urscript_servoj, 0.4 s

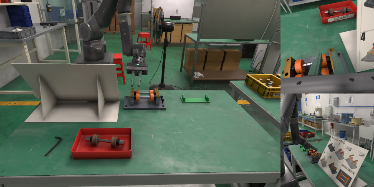R joints -44 54 117 -116 50 -9, 492 243 117, 78 -20 -59, -26 -97 -1, 22. Torso joints 532. Base. Camera 1335 141 504, -88 13 -46, 14 99 2
servoj([-0.7657, 0.9482, 2.0396, -2.0207, 0.8650, -0.1555])
rq_move(203)
set_torso([0.532])
set_base([0.000, 0.000, 0.0000])

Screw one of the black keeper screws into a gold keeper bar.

servoj([-0.9508, 0.9396, 1.7674, -1.2380, 0.8699, -0.4087])
